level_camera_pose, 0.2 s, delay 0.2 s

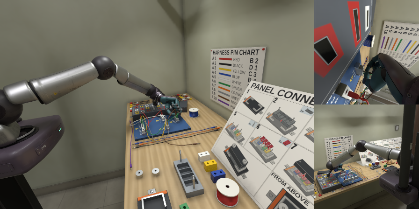R 66 358 741, 15 57 -81, 98 0 18, 0, tips 17 39 106, 19 54 109, 7 45 62, -10 43 55, -22 42 50. Base. Camera 405, -4 35 94, 99 12 0
R516590435515557419598500518000t500500500i500500500m500500500r500500500l500500500 B500500500

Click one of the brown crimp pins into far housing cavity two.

R516591436515557419598500518000t505517490i505481485r500500501
